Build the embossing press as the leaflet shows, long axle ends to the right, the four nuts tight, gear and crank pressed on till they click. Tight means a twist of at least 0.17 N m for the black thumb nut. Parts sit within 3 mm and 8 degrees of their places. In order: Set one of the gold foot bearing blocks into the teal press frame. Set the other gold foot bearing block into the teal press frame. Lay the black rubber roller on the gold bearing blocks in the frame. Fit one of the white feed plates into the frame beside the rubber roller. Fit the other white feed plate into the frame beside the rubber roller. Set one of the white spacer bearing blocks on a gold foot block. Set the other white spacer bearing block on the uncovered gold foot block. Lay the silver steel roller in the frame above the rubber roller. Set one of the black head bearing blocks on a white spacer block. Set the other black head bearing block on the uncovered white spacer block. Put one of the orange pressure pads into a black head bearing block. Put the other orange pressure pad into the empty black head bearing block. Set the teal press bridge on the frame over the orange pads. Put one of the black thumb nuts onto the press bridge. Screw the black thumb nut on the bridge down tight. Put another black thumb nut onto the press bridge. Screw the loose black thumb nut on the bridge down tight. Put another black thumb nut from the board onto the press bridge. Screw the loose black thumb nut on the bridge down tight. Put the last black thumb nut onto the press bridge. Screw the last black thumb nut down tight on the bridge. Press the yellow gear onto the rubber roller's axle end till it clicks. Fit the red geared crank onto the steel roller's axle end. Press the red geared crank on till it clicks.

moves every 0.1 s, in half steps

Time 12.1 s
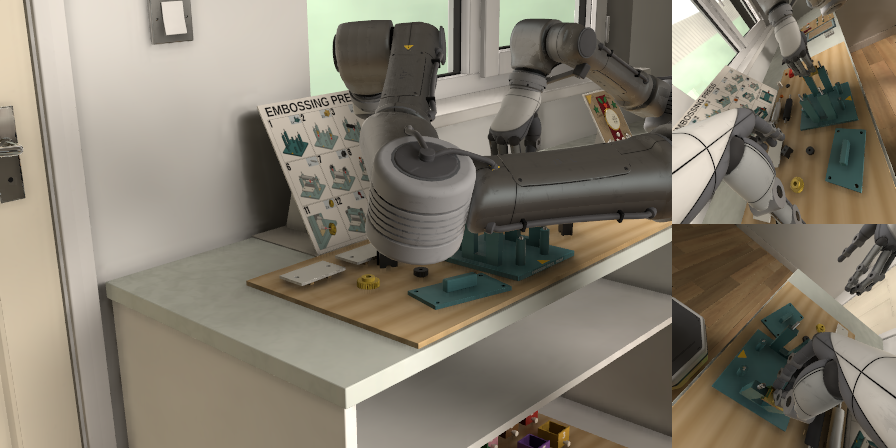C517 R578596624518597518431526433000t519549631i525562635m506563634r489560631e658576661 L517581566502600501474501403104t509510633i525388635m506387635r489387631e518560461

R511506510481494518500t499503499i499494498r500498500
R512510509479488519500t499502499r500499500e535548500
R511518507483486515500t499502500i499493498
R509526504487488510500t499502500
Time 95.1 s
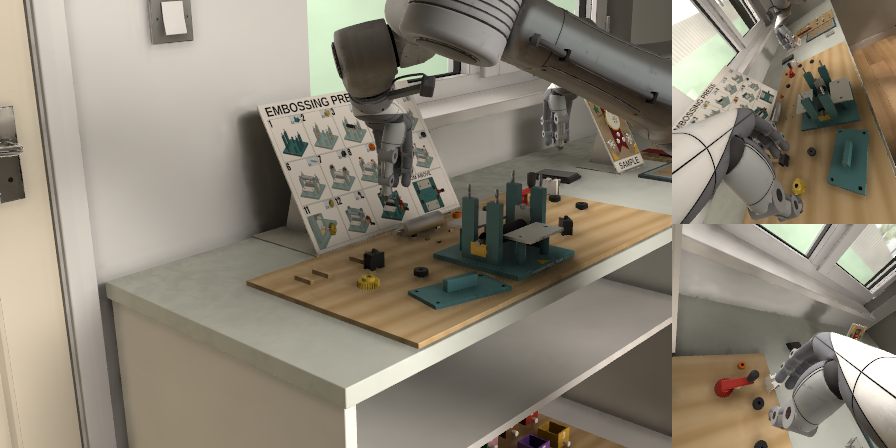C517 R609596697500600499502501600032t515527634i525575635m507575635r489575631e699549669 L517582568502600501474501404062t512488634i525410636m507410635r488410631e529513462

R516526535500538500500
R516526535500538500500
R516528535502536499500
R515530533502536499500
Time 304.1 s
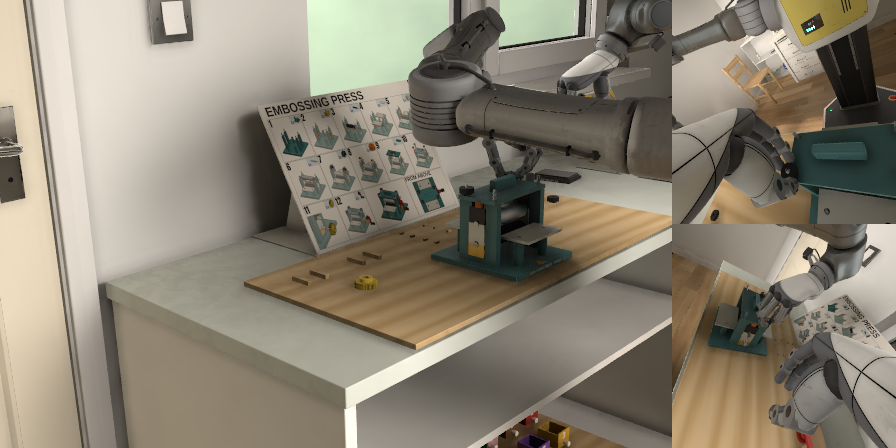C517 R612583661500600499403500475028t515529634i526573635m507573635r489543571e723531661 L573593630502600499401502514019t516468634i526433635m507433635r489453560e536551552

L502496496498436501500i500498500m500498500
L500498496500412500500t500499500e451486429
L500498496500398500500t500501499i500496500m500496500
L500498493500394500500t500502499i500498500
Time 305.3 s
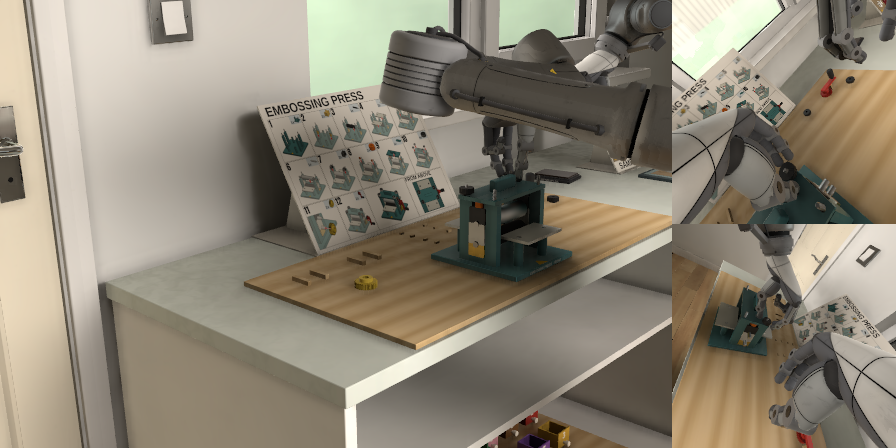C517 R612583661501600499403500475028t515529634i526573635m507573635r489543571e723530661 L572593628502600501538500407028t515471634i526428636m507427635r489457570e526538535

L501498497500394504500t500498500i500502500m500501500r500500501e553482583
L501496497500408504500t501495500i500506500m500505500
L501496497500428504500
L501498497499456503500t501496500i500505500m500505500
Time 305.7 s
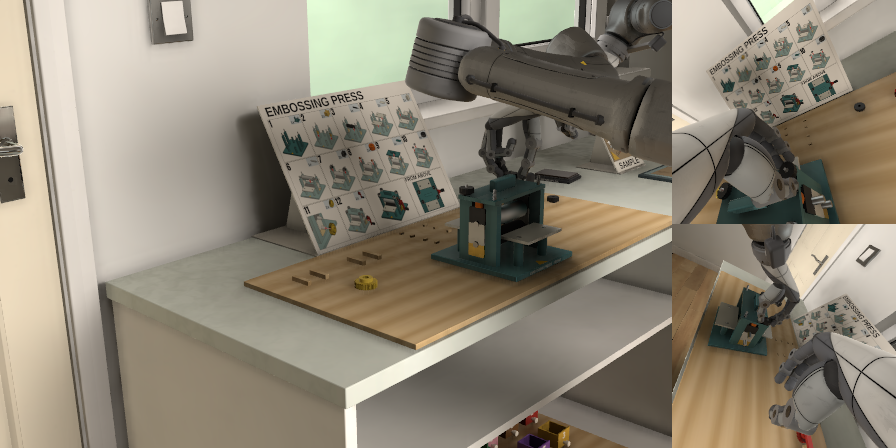C517 R612583661500600499403500475028t515529634i526573635m507573635r489543571e723530661 L573593628500600502589501455020t516467634i526432636m507431636r489457571e536536549

Lt500497499i499502499m500501499
Lt501488496i499507497m500506497r500500498
L499498498498502501500t502479492i498510496m500510495r500500497
L499498498500524500500t501485495i499508497m500507497r500500497
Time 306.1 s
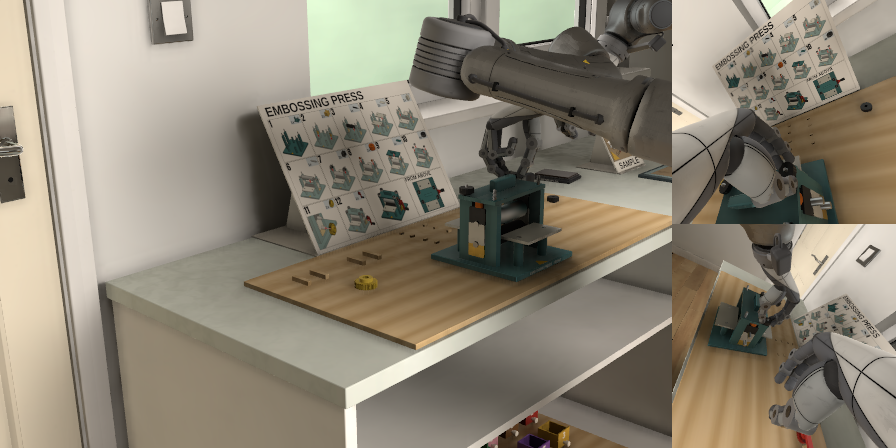C517 R612583661500600499403500475028t515529634i526573635m507573635r489543571e723530661 L573593628500600501589501455016t516465633i525434635m507432634r489456569e537536551

L499496498501550502500t501485495i499507498r500500497e472502463
L499496498500576500500t501484495i499508498m499508497r500500497
L499496498500596500500t501481493i498509497m499509496r500500497
L499498498502604499500t502478492i498510497m499510496r500500497e450518423
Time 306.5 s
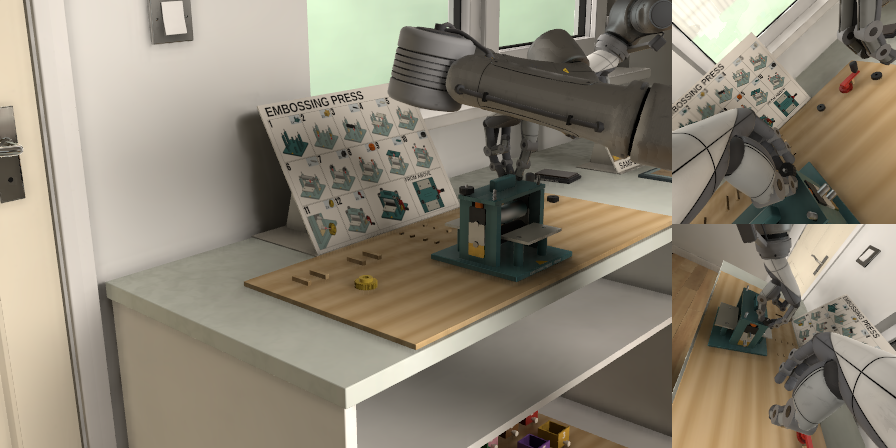C517 R612583661500600499403500475028t515529634i526573635m507573635r489543571e723530661 L573593628500600501547501412015t516465633i525435635m506433634r489456566e529537540

L499498498501606497500t502478492r500499497
L496496498501604497500t502478492i499509497m500508497r500499497
L496498498502600496500t501479493i499508497r500499497
L497498499502598496500t501480493r500499498
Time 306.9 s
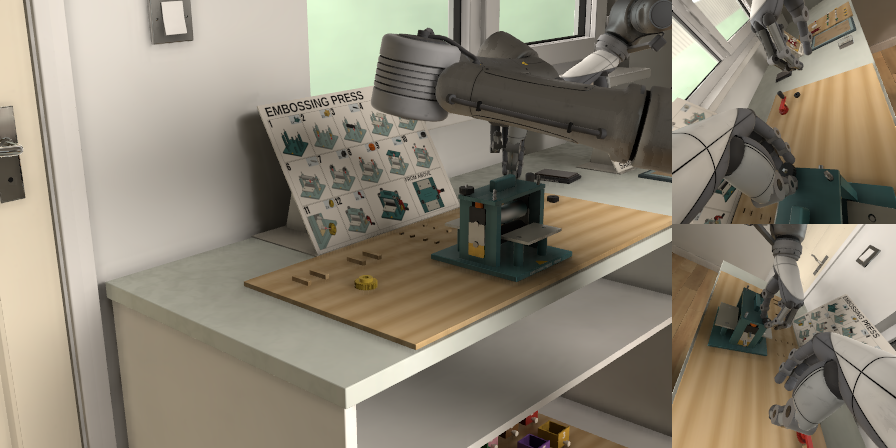C517 R612583661500600499403500475028t515529634i526573635m507573635r489543571e724530661 L572593629501600500472500404015t516465633i526435635m506433634r489455562e523538528

L496496500502594499500t501481493i499507497m500507497
L498496501502594499500t501481494i499507498r500499499e507540531
L500496500501600497500t501482494r499499499
L500496500498604497500t501482494i498507498
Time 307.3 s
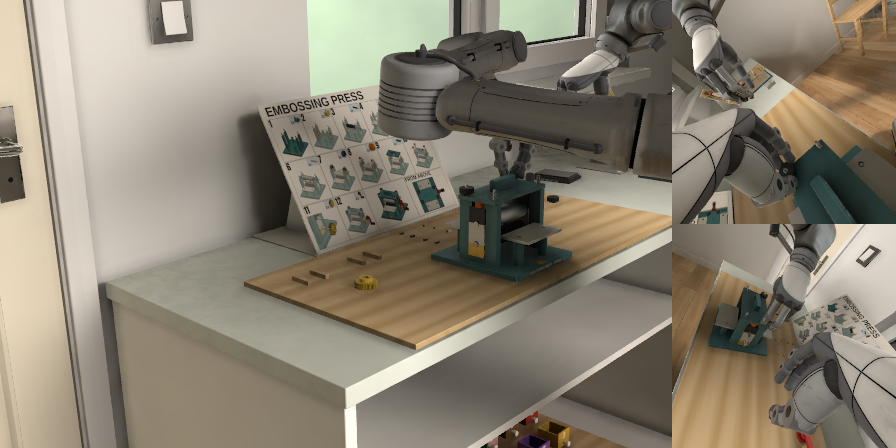C517 R612583661500600499403500475028t515529634i526573635m507573635r489543571e723530661 L572593629501600500421501439015t516465633i526435635m507433634r489454561e524545533

L501496502499606498500t500482494
L503498501499598498500t500483494
L503498501499582498500t500483494e553510575
L503496501498558501500t500491498i499504499m500504499
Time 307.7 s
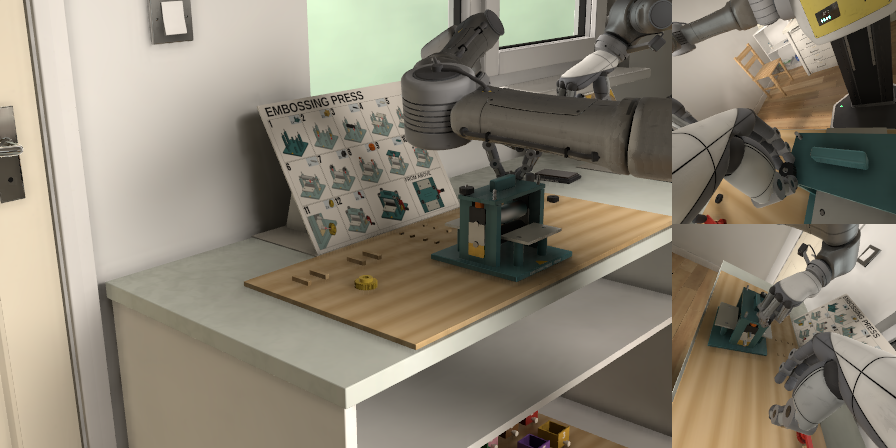C517 R612583661501600499403500475028t515529634i526573635m507573635r489543571e723530661 L572593630502600499401502511016t516465633i525434635m506433634r488454560e533551549

L504494500498534501500t500500501i501500500m500501500
L504494500498502501500t500501500i500499500m500499500
L503494501498466501500
L501494497500436500500t500499499i500499500m500498500
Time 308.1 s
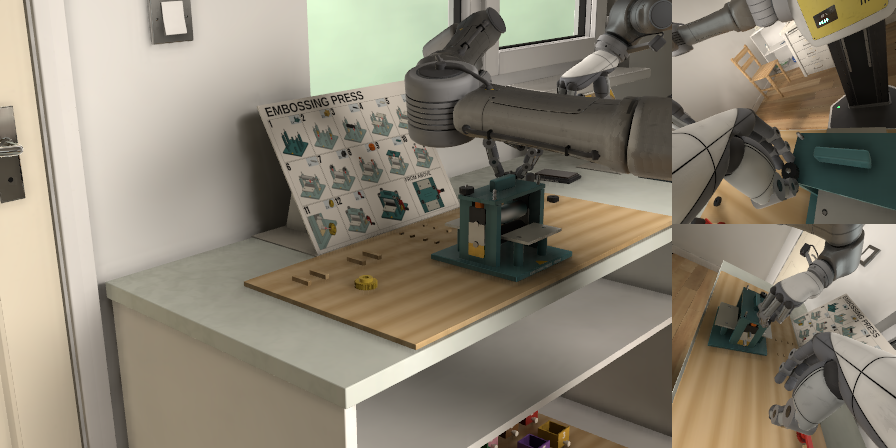C517 R612583661500600499403500475028t515529634i526573635m507573635r489543571e724530661 L572593630501600498400501501020t515469634i526433635m507432634r488454560e534551550

L500496496502414499500t500499499i500499500m500498500e451484429
L500498493502402499500t500501499i500497500m500497500
L501498495502396499500i500497500m500498500
L502498496502398499500t500502500
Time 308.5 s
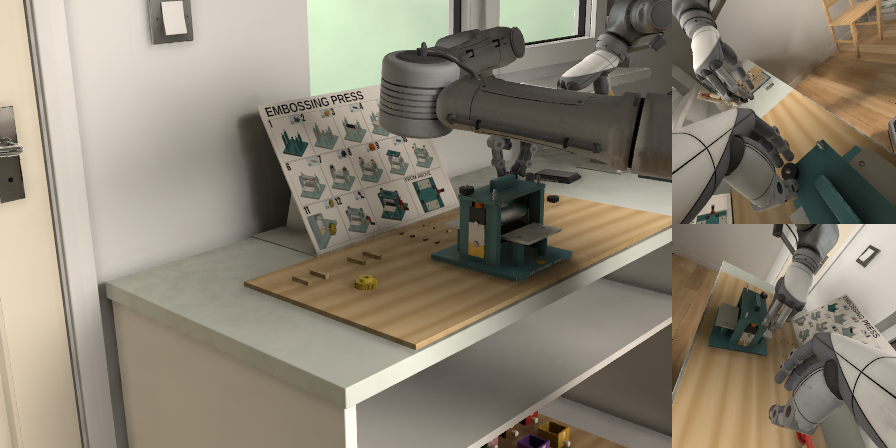C517 R612583661500600499403500475028t515529634i526573635m507573635r489543571e724530661 L572593630501600499425500434024t515469633i526429635m507429635r488454560e525544534

L502498496503404501500
L502498496503406501500i500499500r500501504
L502498496503406498500t500501501i500499500m500499501r501501506
L500500496504410500500t500501501i500499500
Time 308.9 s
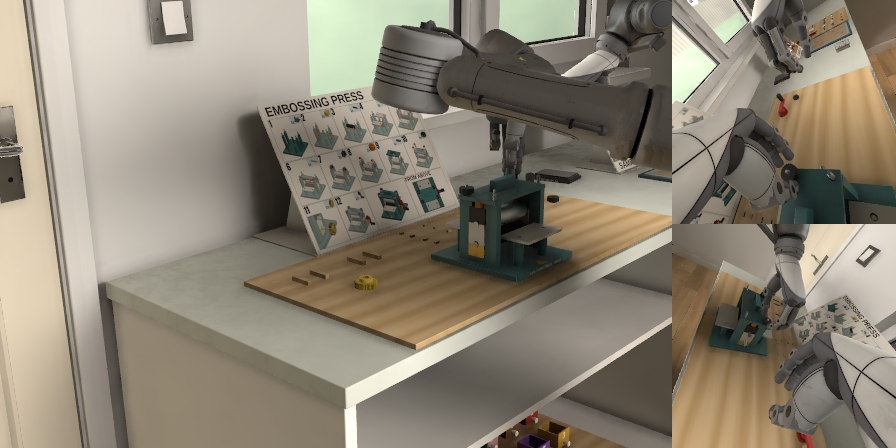C517 R612583661500600499403500475028t515529634i526573635m507573635r489543571e724531661 L572593629502600500487500401026t515471634i526428635m507428635r489455565e523536527

L500500496503422501500r500501506
L501500497503438501500t500501500i500499500m500499500r500501505
L501500497501464502500r500501504
Lr500501502
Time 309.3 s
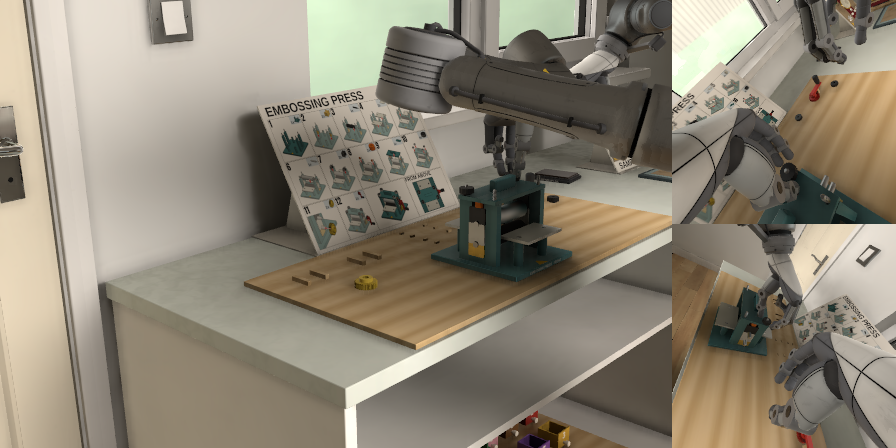C517 R612583661500600499403500475028t515529634i526573635m507573635r489543571e723531661 L572593628501600502524501403028t515472634i526427635m507427635r489456570e525537531

L499498498
hold
Lt500498500i500502500m500502500
L499500498t501496500i500505500m500505500
L499502498t501496500m500505500
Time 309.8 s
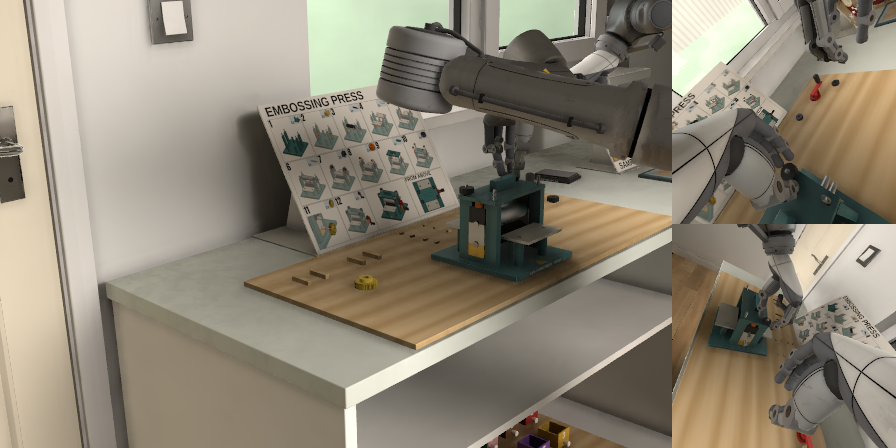C517 R612583661500600499403500475028t515529634i526573635m507573635r489543571e723530661 L572593628501600502524501403025t515470634i526429635m507429635r489457571e525537532

L499504498t501496500i499505500m500505500
Lt501497500i499505500m500505500
Lt500496499i499503499m500502499
L501500497500506500500t501483495i499508497m500508496r500500498
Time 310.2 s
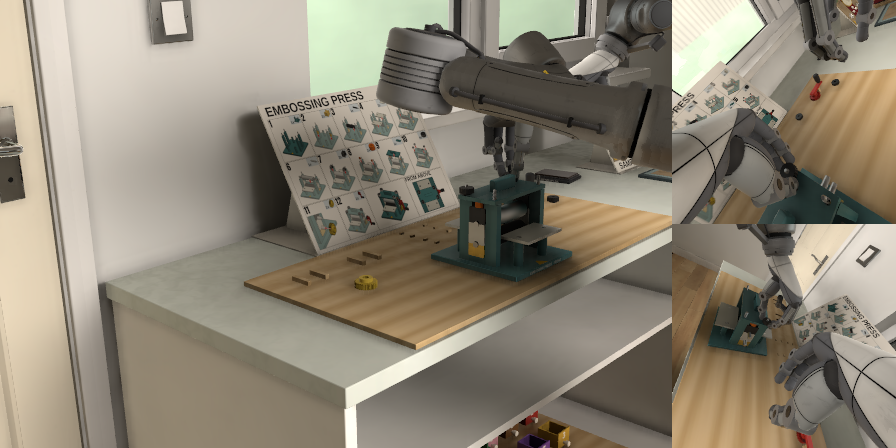C517 R612583661500600499403500475028t515529634i526573635m507573635r489543571e723530661 L572593629501600502523501403015t516466634i525435635m506435635r489457571e525537532

L501500497500530500500t503472490i498514495m499513494r500500497
L501500497500556500500t503472489i498514495m499513494r500500497e489500477
L499500498500576500500t503473489r500500497
L497500499500588500500t502477491i498510497m501510496r500500497
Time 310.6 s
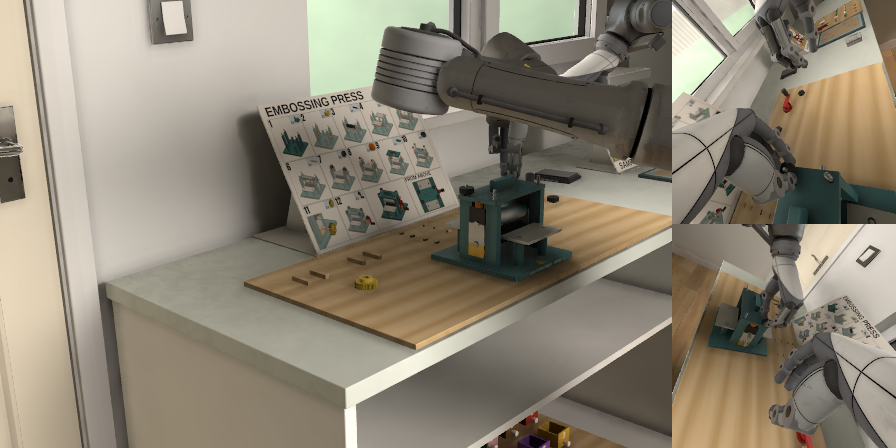C517 R612583661500600499403500475028t515529634i526573635m507573635r489543571e723530661 L572594628501600500478500402006t517461633i526439634m505439633r489457567e523536528

L498500501500590500500t502480492i498509497m501508497r500500497
L499498503500590500500t501482493i498509497m501507497r500499497e502542524
L501500502502594499500t501485495i498508497m500506498r500499497
L502500499501602497500t501488496i498506498m500503499r500499497
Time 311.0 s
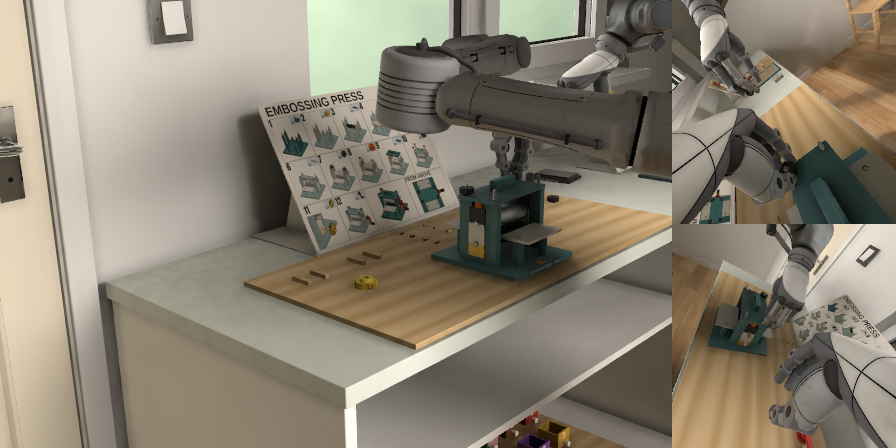C517 R612583661500600499403500475028t515529634i526573635m507573635r489543571e723531661 L571594629500600500421500439007t517461633i526437635m506439634r489456563e524543531

L502500499499610498500t501490497i498505498m500503499r500499497
L504500500499612498500t500492498i499505499
L504500500499612498500t500492499m500504499r500499499e568520601
L503500498498610501500t501491498i499507498r500498499e580494601
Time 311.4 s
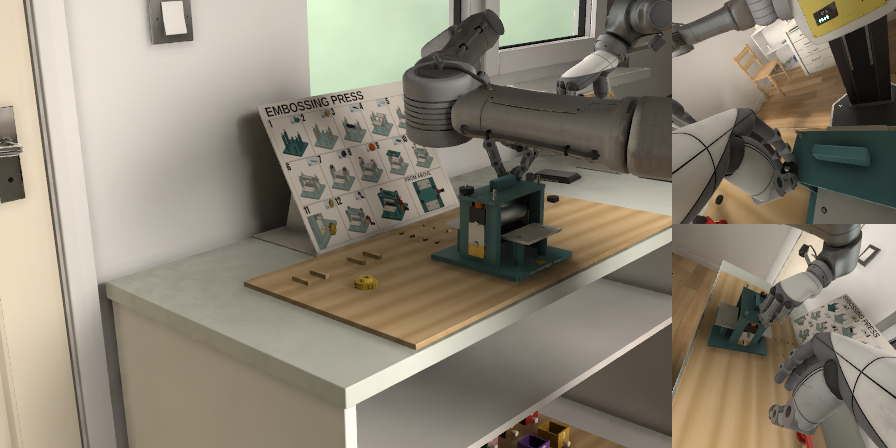C517 R612583661501600499403500475028t515529634i526573635m507573635r489543571e723530661 L572593631502600500402502517009t516462634i526436636m506440634r489455561e533550550

L503500498498604501500t500492498
L503502494498588501500t500493498i498507498m501501499e573478573
L500500493498564501500t500495499i499504499m501498500r500500501e557468550
L498500492499532503500t500496499i499505499m501498501r500501502
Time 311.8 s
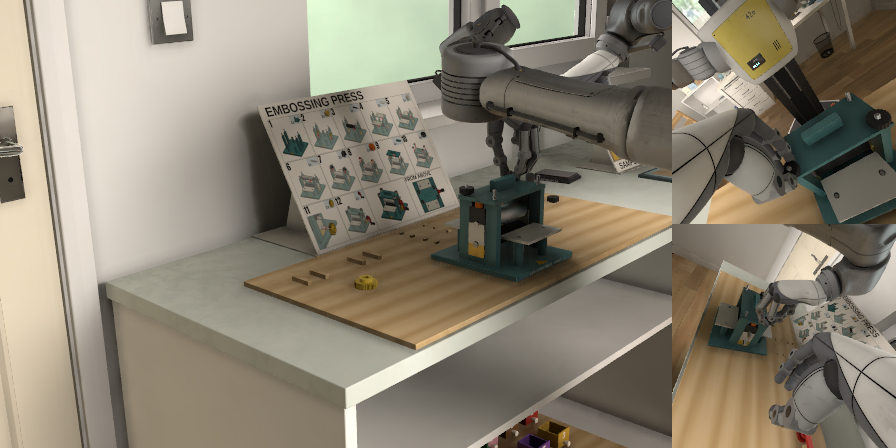C517 R612583661500600499403500475028t515529634i526573635m507573635r489543571e723530661 L574593631501600499426502568009t516463634i526435636m506441633r489453561e547546564

Lt500497499r500502503
Lt500497499i499504499r500502504
Lt500498500m500498501r500501504
L494500494498502501500t500498500i500502500m500499501r500500501
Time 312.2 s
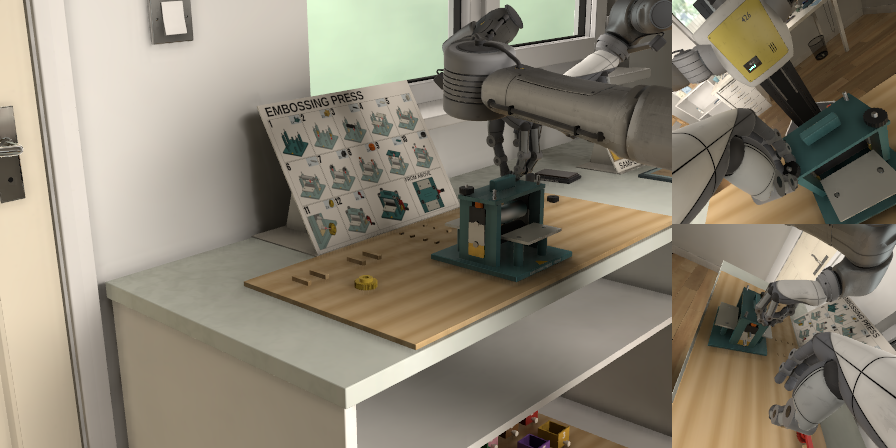C517 R612583661500600499403500475028t515529634i526573635m507573635r489543571e723530661 L574593631501600499427501569010t516464634i526436636m506441634r489455565e548545565

L495500496498508501500t500499500i500501500m500499500r500499498e517492513
L497500495499500503500t500500499i500500499e511480507
L496498493499474503500t500501499i500499499m500498499r500500499e490480487
L496498493501444502500t500502499i500497499m500496500r500501501e464488466
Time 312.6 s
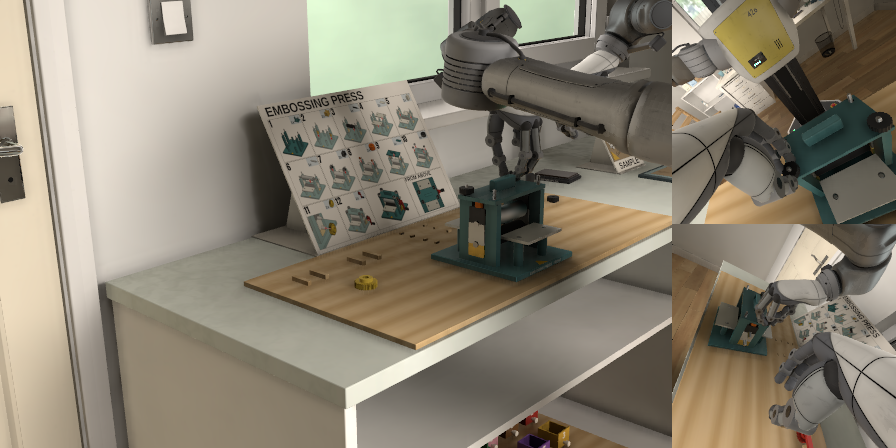C517 R612583661500600499403500475028t515529634i526573635m507573635r489543571e723530661 L573593631500600498420501560013t516465634i526434636m506438634r489455563e548541564

L495496491500418500500t500502500i500497500e441502446
L495496491500404500500t499505500i500495500m501494500r500501502e432500426
L496496493502398499500t499507500i499494500m501490501r500501504e433486417
L500496496502398499500t499505500m501490501r500501505e443472415
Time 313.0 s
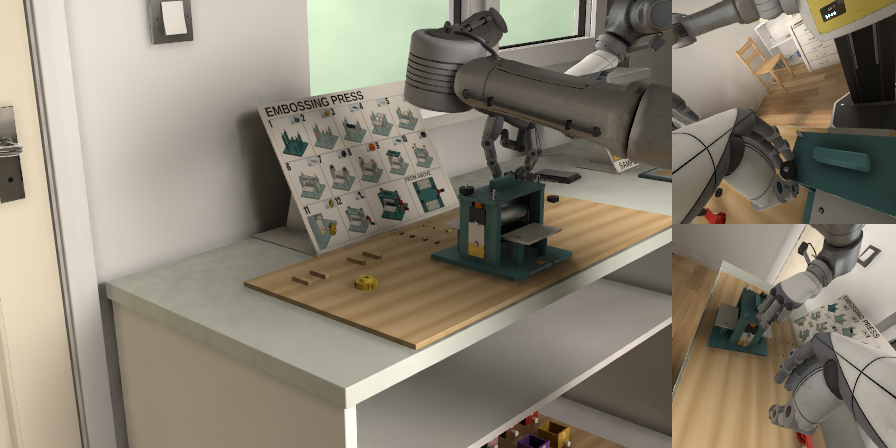C517 R612583661500600499403500475028t515529634i526573635m507573635r489543571e723530661 L572593630499600498400499502025t515470634i526429636m507431634r489456565e534539549

L500496496501398497500t500501500i500498500r500501505
L501496497503400498500m500499500e472440424
L501498497503404498500m500502500r500500502e496410438
L502498496503408498500
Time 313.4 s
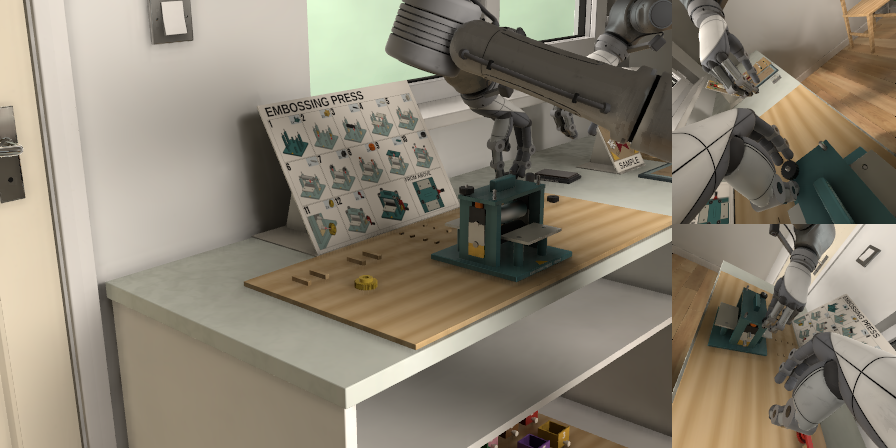C517 R612583661500600499403500475028t515529634i526573635m507573635r489543571e724530661 L571593630501600498425499434029t515472634i526427636m507425635r489457570e529524533

L502498496504422500500
L502496496504440500500
L502496496502466499500
hold
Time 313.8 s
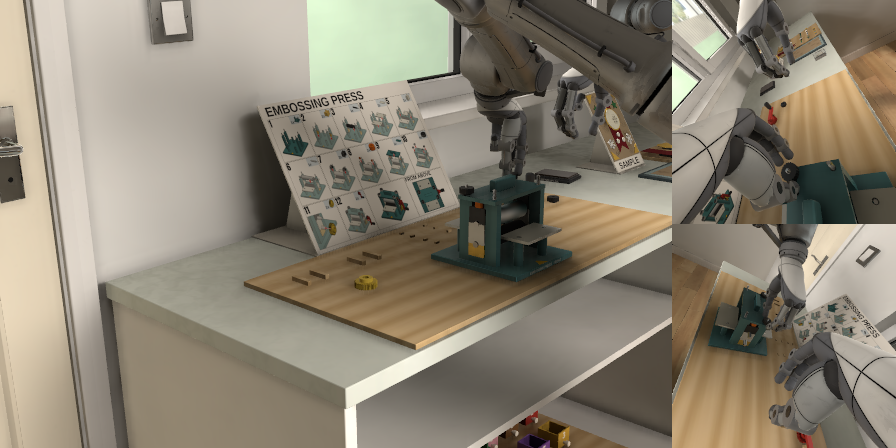C517 R612583661500600499403500475028t515529634i526573635m507573635r489543571e723530661 L572593629502600499462500408029t515471634i526427636m507427635r489457571e538505531

L500500496502498499500
hold
hold
hold
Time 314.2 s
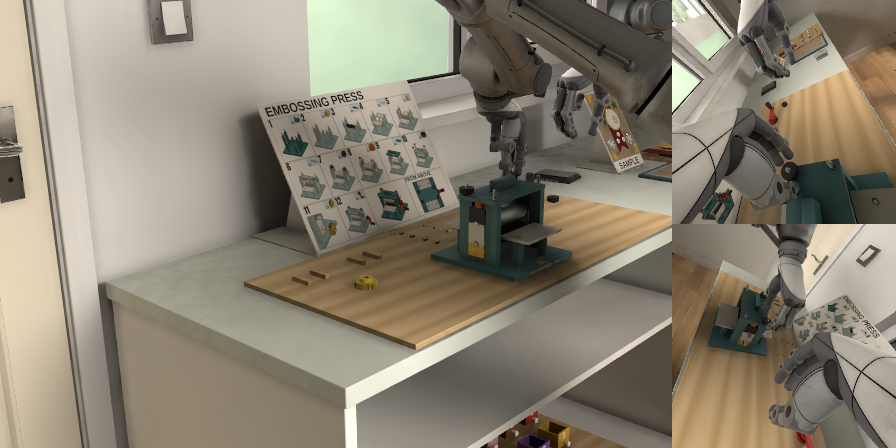C517 R612583661501600499403500475028t515529634i526573635m507573635r489543571e723530661 L571593629502600500462501408029t515471634i526427636m507427635r489457571e538504531

Lt500501500i500501500
Lt500497500i500504500m500504500
L502500496501500502500t501494500i500505500m500505500
L504500495t501491500i500506500m500505500
Lt501497500i500506500m500505500
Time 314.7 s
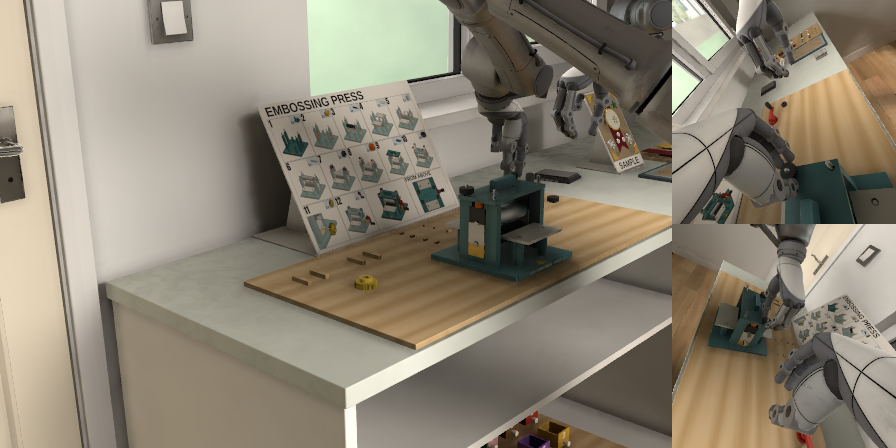C517 R612583661500600499403500475028t515529634i526573635m507573635r489543571e723530661 L572593629501600500462501408022t515468634i526431636m507431635r489457571e539504531

L501500497t500502500m500505500
L501500497500504500500t501489497i499505498m500505498r500500499
L501502497500524500500t502477492i498509496m499509495r500500497
L498504497500548500500t503469488i497511495m499512493
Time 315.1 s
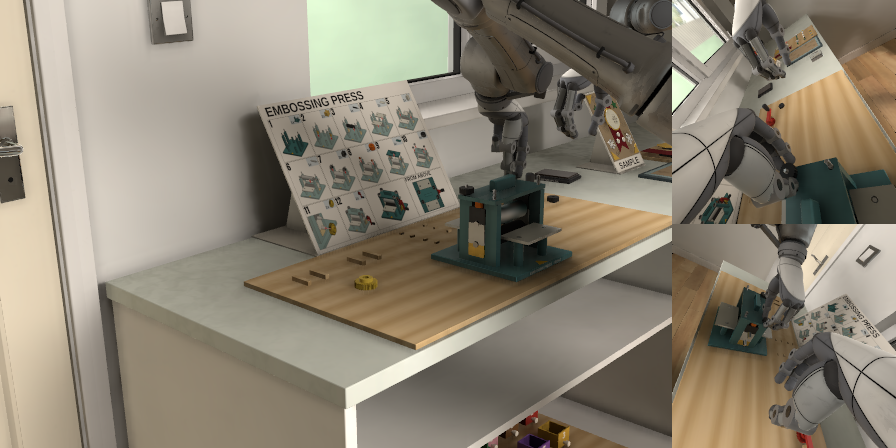C517 R612583661500600499403500475028t515529634i526573635m507573635r489543571e723530661 L572593629501600500458501409017t516467634i526435635m507434635r489457570e536507531

L498502497500572500500t503473489i498510496m499510495r500500497
L497500499499588498500t502475490i498511496m500510496r500500497e463628536
L499498503499596498500t502477490m500512495r500500497
L500498504499600498500t502477491m500512495r500499497e518582575
